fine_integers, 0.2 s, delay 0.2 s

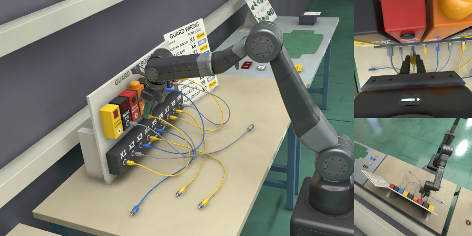R 716 18 218, 37 0 -93, 0 -100 0, 15. Base. Camera -36 1201 914, 42 -78 -46, -90 -42 -10
71580,1826,21790,-30825,-25,-5945,1531,0,0,0

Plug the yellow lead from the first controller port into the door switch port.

72077,1963,21758,-30886,-173,-5834,35,15,3,-1
